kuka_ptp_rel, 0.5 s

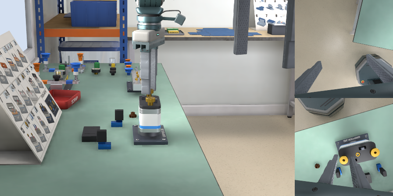R joints 94 29 -100 100 -88 81 114, 607 -119 127, 0 0 -100, 69 72 0, 34. L joints 89 52 -64 90 89 -115 37, 622 403 307, 0 0 -100, 0 -100 0, 128. Torso joints 680. Base. Camera 1125 1062 439, -39 -89 -26, -92 40 1

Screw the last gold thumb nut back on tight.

R: PTP_REL {A1 -0.78, A2 0.15, A3 0.82, A4 0.19, A5 -0.82, A6 0.34, A7 -59.31}
L: PTP_REL {A1 -0.19, A2 0.07, A3 -0.03, A4 0.14, A5 -0.07, A6 0.18, A7 0.02}
SET_torso({t1 2.0})
